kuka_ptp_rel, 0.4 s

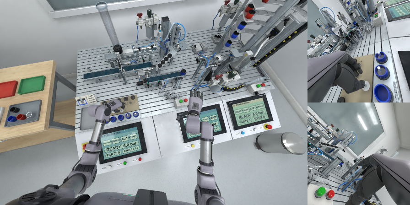R joints -9 6 115 164 35 -167, 524 -216 211, 56 -21 -80, 82 -2 57, 96, tips 15 -12 123, 26 105 124, 5 106 125, -16 106 122, -40 102 103. L joints -4 16 101 38 -65 -36, 442 291 79, 2 -1 -100, -81 58 -2, 18, tips 15 -30 124, 22 -64 125, 5 -64 125, -11 -40 66, -27 -38 59. Torso joints 599. Base. Camera 216 6 886, 36 4 -93, 11 -99 0

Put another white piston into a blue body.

R: PTP_REL {A1 0.05, A2 -0.08, A3 -0.05, A4 -0.02, A5 -0.03, A6 -0.05}
L: PTP_REL {A1 1.72, A2 1.39, A3 -3.44, A4 2.09, A5 1.24, A6 -1.50}
L: GRIP(19.0)
